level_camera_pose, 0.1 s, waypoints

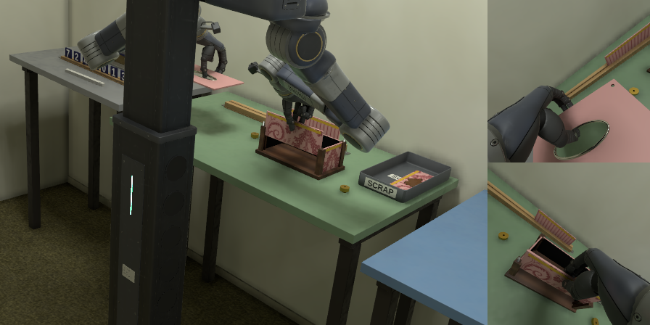R 207 642 1806, 6 100 6, 69 -9 72, 0, tips 15 40 123, 24 52 125, 6 53 125, -10 43 56, -22 42 51. L -42 590 2094, 1 100 0, -68 0 -73, 42, tips 15 -17 124, 24 -74 125, 6 -74 125, -10 -43 56, -22 -42 51. Base. Camera 764, 4 39 92, 100 -10 0
R552660701506600506569491572000t500500500i500500500m500500500r500500500l500500500 L489648774501600500432500427042t500500500i500500500m500500500r500500500l500500500 B500500500

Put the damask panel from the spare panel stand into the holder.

R552672701505600506570492571000t507542472i493475485m499478486l501499501 L489647774500600500432500427026t502488498i500506499m500506498l501501500 B500501500
